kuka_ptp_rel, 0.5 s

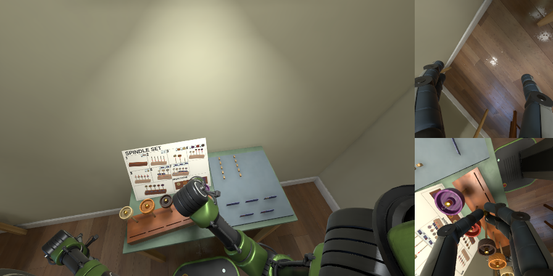R joints -48 -3 132 -36 -105 -135, 357 -11 1043, 0 -1 -100, -97 26 0, 0, tips 0 -9 146, 12 9 147, -12 8 146. L joints 54 3 75 -6 -92 -14, 322 558 740, 30 29 -91, -71 -57 -42, 126, tips 0 75 145, 12 -74 147, -12 -74 147. Torso joints 713. Base. Head -9 49. Camera 109 -10 1716, 65 -10 -75, -15 -99 0

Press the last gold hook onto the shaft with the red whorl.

R: PTP_REL {A1 -0.50, A2 6.00, A3 -7.25, A4 3.51, A5 3.79, A6 -3.51}
L: PTP_REL {A1 0.04, A2 -0.13, A3 0.23, A4 0.01, A5 -0.05, A6 -0.04}
